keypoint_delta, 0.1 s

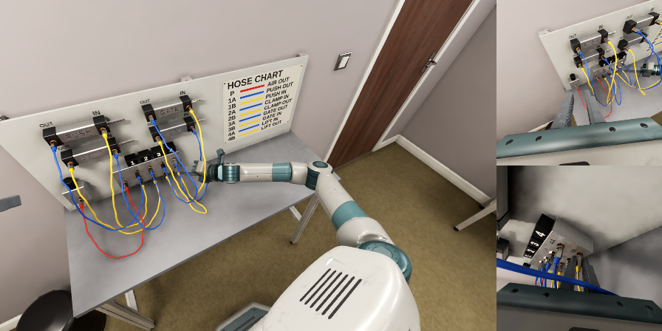R -248 783 633, -88 37 30, 45 85 27, 14. L -501 460 262, -16 71 69, 97 0 23, 27. Base. Camera 868, 5 75 65, 100 -6 0

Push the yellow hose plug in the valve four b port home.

R500501500507511504494487497 L500500500 B500500500
